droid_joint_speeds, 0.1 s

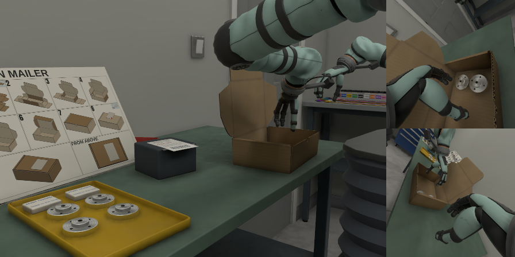R joints 15 61 6 90 132 -97 -29, 438 -400 166, 9 19 -98, 45 87 21, 44, tips 13 11 105, 18 68 105, 4 67 105. L joints 77 13 -78 90 61 -80 89, 432 -145 101, 1 0 -100, -84 54 -1, 67, tips 12 0 104, 18 -79 105, 3 -80 105. Torso joints 320. Base. Camera -114 760 276, 70 -69 -18, -70 -71 0

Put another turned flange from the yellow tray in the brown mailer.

[0.00, 0.01, 0.01, -0.01, 0.03, -0.01, -0.01, 0.46, 0.000, 0.000, 0.000, 0.000, 0.000, 0.000, 0.000, 0.000, 0.000, -0.18, 0.92, 0.00, 0.94, -0.01, 0.01, 0.00, 0.17, 0.000, 0.000, 0.000, 0.000, 0.000, 0.000, 0.000, 0.000, 0.000, -0.006, 0.000, 0.000, 0.00]
